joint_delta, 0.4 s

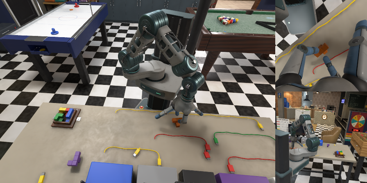R joints 41 -118 26 105 0 48 39, 274 268 65, 0 0 -100, 80 61 1, 25, tips 0 -22 157, 124 0 138, 0 22 157, -124 0 139. Torso joints 559. Base. Camera 748 293 695, -59 -37 -72, -54 84 1

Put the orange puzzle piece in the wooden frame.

R497500526507500467503507t500497500i500500500m500504500r499500500 B500500500
